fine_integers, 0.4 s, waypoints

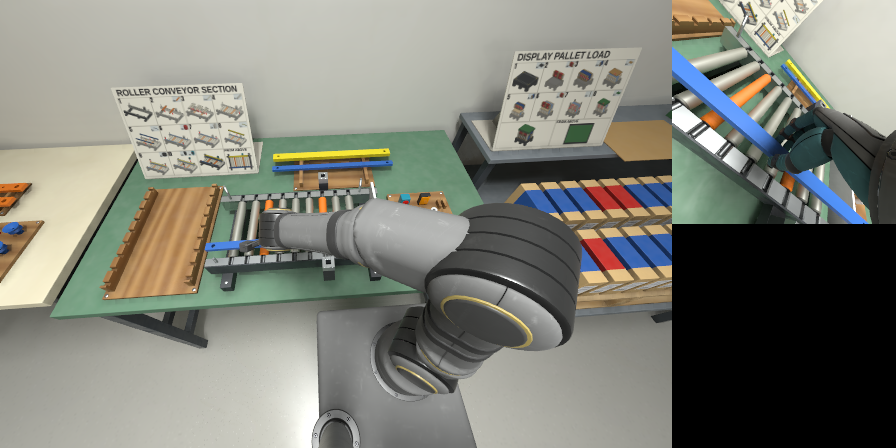R 339 238 931, -5 -1 -100, 100 -5 -5, 16, tips 11 25 106, 19 53 105, 3 54 103. Base. Camera 10 154 1466, 57 -4 -82, -7 -100 0
33863,23750,93092,-22563,-21515,672,1581,1137,2524,10571,1876,5336,10469,303,5395,10338,0,0,0

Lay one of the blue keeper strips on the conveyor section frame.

31883,24510,91760,-22535,-21378,792,83,1213,3530,10312,1789,4954,10298,330,4937,10170,3,-16,0
